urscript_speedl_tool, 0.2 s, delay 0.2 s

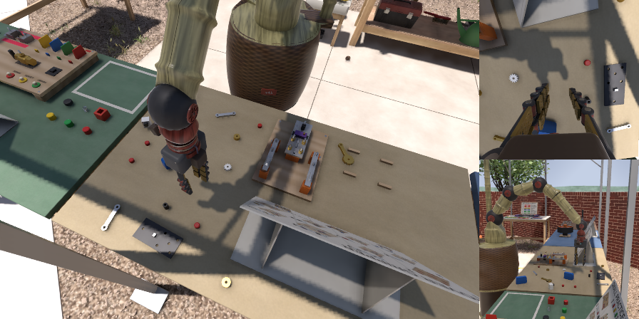R -102 572 304, 1 100 1, -53 1 -85, 42. Base. Camera 1501, 3 83 55, 100 -4 0

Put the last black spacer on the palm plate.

speedl(in_tool([-0.063, 0.099, 0.046, 0.02, -0.03, -0.25]), a=5)
rq_move(173)
set_base([0.000, 0.000, 0.00])
